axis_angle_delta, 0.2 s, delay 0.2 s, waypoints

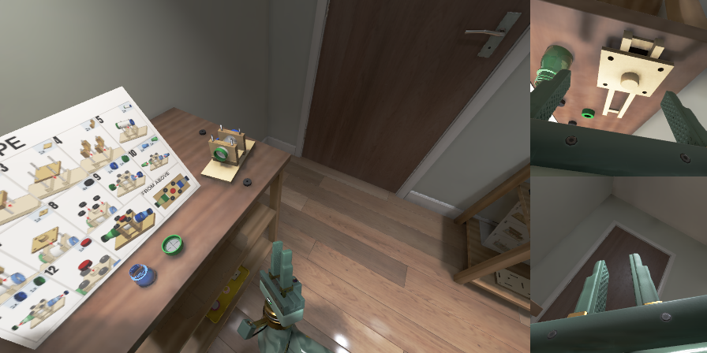R 375 -21 817, 60 0 80, -71 -46 54, 26. L 356 719 823, 41 -24 -88, 50 87 0, 103. Base. Head 3 48. Camera 214 4 1221, 67 3 -74, 5 -100 0

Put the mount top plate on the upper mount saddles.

right position: 0.1 0.0 0.0; rotation: -0.82 -0.57 -0.09 0.5
left position: 1.6 0.4 -1.6; rotation: 0.47 -0.08 -0.88 0.9
base: 0.0 0.0 0.0
